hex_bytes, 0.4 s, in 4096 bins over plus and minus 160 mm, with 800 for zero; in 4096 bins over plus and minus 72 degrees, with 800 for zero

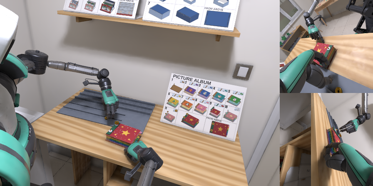R 36 679 661, 16 90 41, -66 -22 72, 0, tips 33 78 94, 29 110 122, 6 40 64, -10 37 59, -22 37 54. L -129 604 898, 1 100 -2, -51 2 86, 33, tips 15 -23 124, 24 -71 125, 6 -71 125, -10 -40 66, -21 -39 59. Base. Camera 679, 3 45 89, 100 -8 0

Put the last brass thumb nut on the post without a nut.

800800800800800800FFF80080080080A8157FC8008008008008008008008008007A39F69407FD7E655AA7A800800800800800800800800800800800800800800800800800800
